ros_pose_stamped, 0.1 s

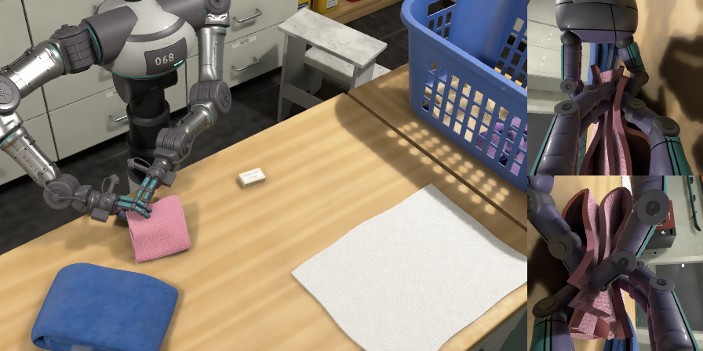R 411 -245 48, 71 68 -19, 20 7 98, 12, tips 0 -20 97, 8 4 98, -8 4 98. L 382 -239 44, 54 -82 -18, -23 6 -97, 2, tips 0 7 97, 8 -6 98, -8 -8 98. Camera 1234 -649 1076, -53 46 -71, 61 79 5
right_pose: {position: {x: 0.4111, y: -0.2450, z: 0.0485}, orientation: {x: 0.333, y: 0.696, z: 0.595, w: 0.223}}
right_gripper: {position: 0.0124}
right_thumb: {thumb_x: 0.0000, thumb_y: -0.0195, thumb_z: 0.0971}
right_index: {index_x: 0.0076, index_y: 0.0041, index_z: 0.0977}
right_middle: {middle_x: -0.0076, middle_y: 0.0043, middle_z: 0.0980}
left_pose: {position: {x: 0.3821, y: -0.2386, z: 0.0438}, orientation: {x: -0.279, y: 0.717, z: -0.625, w: 0.133}}
left_gripper: {position: 0.0025}
left_thumb: {thumb_x: 0.0000, thumb_y: 0.0067, thumb_z: 0.0969}
left_index: {index_x: 0.0076, index_y: -0.0059, index_z: 0.0982}
left_middle: {middle_x: -0.0076, middle_y: -0.0082, middle_z: 0.0984}

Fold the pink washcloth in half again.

right_pose: {position: {x: 0.4104, y: -0.2427, z: 0.0494}, orientation: {x: 0.329, y: 0.698, z: 0.597, w: 0.218}}
right_gripper: {position: 0.0000}
right_thumb: {thumb_x: 0.0000, thumb_y: -0.0119, thumb_z: 0.0952}
right_index: {index_x: 0.0076, index_y: 0.0005, index_z: 0.0962}
right_middle: {middle_x: -0.0076, middle_y: -0.0004, middle_z: 0.0963}
left_pose: {position: {x: 0.3825, y: -0.2391, z: 0.0434}, orientation: {x: -0.279, y: 0.718, z: -0.624, w: 0.132}}
left_gripper: {position: 0.0000}
left_thumb: {thumb_x: 0.0000, thumb_y: -0.0101, thumb_z: 0.0874}
left_index: {index_x: 0.0076, index_y: 0.0078, index_z: 0.0912}
left_middle: {middle_x: -0.0076, middle_y: 0.0080, middle_z: 0.0915}
